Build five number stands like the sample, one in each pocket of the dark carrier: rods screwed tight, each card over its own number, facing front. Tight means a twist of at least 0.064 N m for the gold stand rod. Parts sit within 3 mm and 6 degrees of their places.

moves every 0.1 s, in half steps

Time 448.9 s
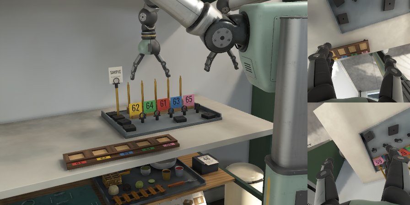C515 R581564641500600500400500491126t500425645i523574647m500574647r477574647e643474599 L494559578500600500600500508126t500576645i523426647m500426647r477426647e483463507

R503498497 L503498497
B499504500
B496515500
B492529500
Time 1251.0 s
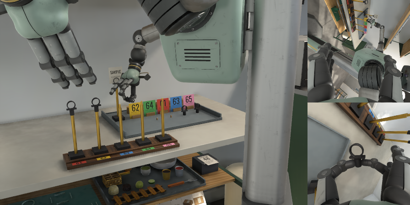C515 R465589591472578444461438432011t500483629i523583643m500512630r477583643e545498600 L467506381517547587492413549126t500576645i523426647m500426647r477426647e540451330

R501474473472520491500
R502474471471520489500
R499474472472518491500
R501476471471518489500
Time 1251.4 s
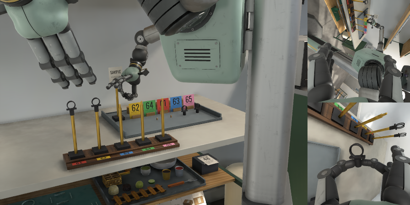C515 R464584585469568433447429453011t500483629i523583643m500512630r477583643e547499600 L467506381517547587492413549126t500576645i523426647m500426647r477426647e540451330

R498474470470516487500
R499474468469516485500
R500476470472514486500
R502478469471512484500
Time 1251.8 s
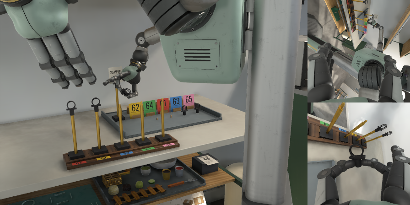C515 R464578579468555423435428475011t500483629i523583643m500512630r477583643e548500600 L467506381517547587492413549126t500576645i523426647m500426647r477426647e540451330

R499476468469512485500
R501478467469510483500
R501478467470508482500
R498480466470508481500
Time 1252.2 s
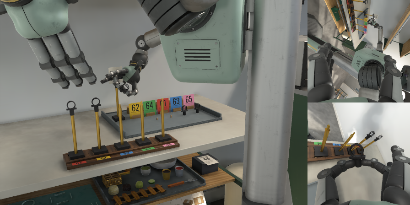C515 R463573572468541415425434497011t500483629i523583643m500512630r477583643e548502599 L467506381517547587492413549126t500576645i523426647m500426647r477426647e540451330

R499482468471506480500
R501484467471504480500
R502484464471502480500e496510500
R501482462471502478500
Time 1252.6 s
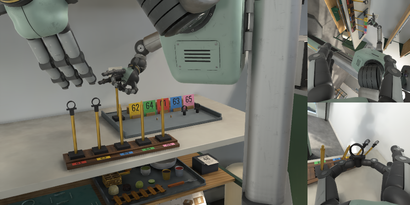C515 R463570564471527408415448511011t500483629i523583643m500512630r477583643e547505599 L467506381517547587492413549126t500576645i523426647m500426647r477426647e540452330

R499480463472500477500
R499482459472498477500
R500482456472496477500
R500484456472494477500
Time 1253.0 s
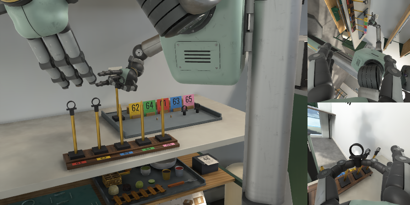C515 R462565555476512404407467519011t500483629i523583643m500512630r477583643e545509598 L467506381517547587492413549126t500576645i523426647m500426647r477426647e540452330

R499486459474494476500
R502490460476492476500
R504494463476490476500
R505502463476488476500
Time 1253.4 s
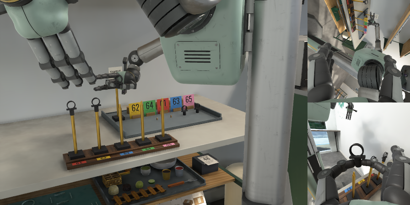C515 R463563547484497401402488516011t500483629i523583643m500512630r477583643e541514597 L467506381517547587492413549126t500576645i523426647m500426647r477426647e540452330

R507510462479488477500
R506518464485490480500
R505526472490492487500
R504532485495496493500
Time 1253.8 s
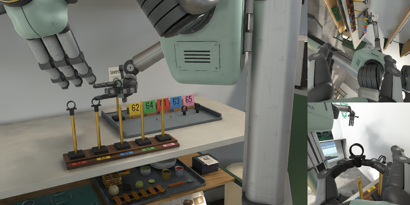C515 R463568540490488401401503510011t500483629i523583643m500512630r477583643e534519595 L467506381517547587492413549126t500576645i523426647m500426647r477426647e540452330

R502534495499498498500
R502524499
R502514499
hold
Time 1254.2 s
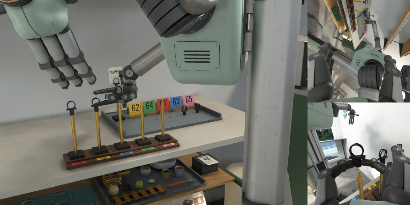C515 R463573540490488401401503510011t500483629i523583643m500512630r477583643e530521593 L467506381517547587492413549126t500576645i523426647m500426647r477426647e540452330

R502500499
R502500499
hold
hold
R504504498503500501500
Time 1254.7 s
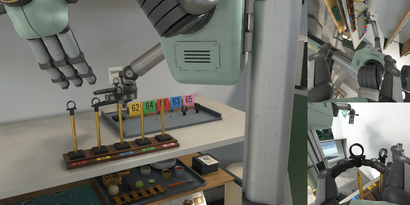C515 R463573540490489401401503510011t500483629i523583643m500512630r477583643e530521593 L467506381517547587492413549126t500576645i523426647m500426647r477426647e540452330

R504508498
R504510500504500500500
R504510500504500500500
R504508500504500500500
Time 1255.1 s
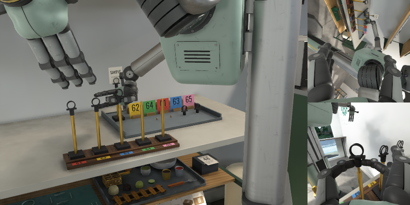C515 R464576540490492401400502510011t500483629i523583643m500512630r477583643e530521593 L467506381517547587492413549126t500576645i523426647m500426647r477426647e540452330

R504506498
hold
hold
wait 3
R502502499
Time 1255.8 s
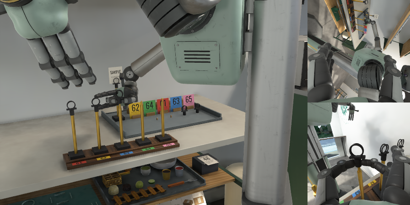C515 R464577540490492401400502510011t500483629i523583643m500512630r477583643e530521593 L467506381517547587492413549126t500576645i523426647m500426647r477426647e540452330

R502504499
R502504499
R502504499
R502504499
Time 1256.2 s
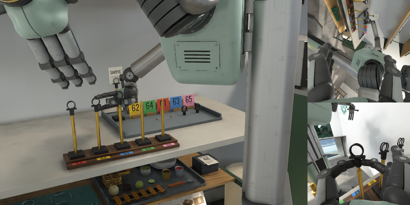C515 R464578540490492401400502510011t500483629i523583643m500512630r477583643e529521593 L467506381517547587492413549126t500576645i523426647m500426647r477426647e540452330

R502504499
R502506499
R502506499
R502504499
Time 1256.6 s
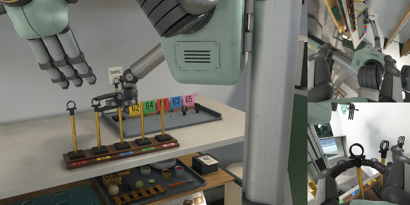C515 R464579540490492401400502510011t500483629i523583643m500512630r477583643e528522593 L467506381517547587492413549126t500576645i523426647m500426647r477426647e540452330

R502504499
R503504501
R503502501
hold
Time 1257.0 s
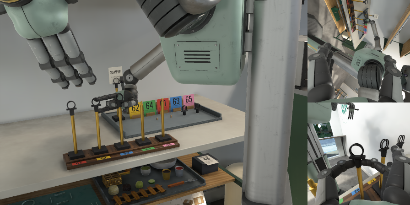C515 R464580540490492401400502510011t500483629i523583643m500512630r477583643e527522592 L467506381517547587492413549126t500576645i523426647m500426647r477426647e540452330

hold
hold
R504502498
R504504498
R502504499
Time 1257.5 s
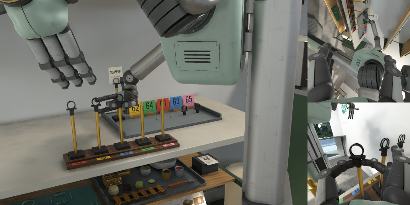C515 R464581540490492401400502510011t500483629i523583643m500512630r477583643e527523592 L467506381517547587492413549126t500576645i523426647m500426647r477426647e540452330

R502502499
hold
hold
R502498499t500502499m500497499
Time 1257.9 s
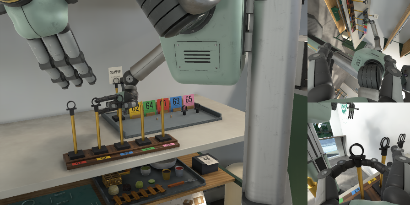C515 R464581540490492401400502510011t500483629i523583643m500512630r477583643e527523592 L467506381517547587492413549126t500576645i523426647m500426647r477426647e540452330

Rt500499500m500499500
Rm500501500
Rt500499500
Rt500499500m500501500
Rt500498500m500501500
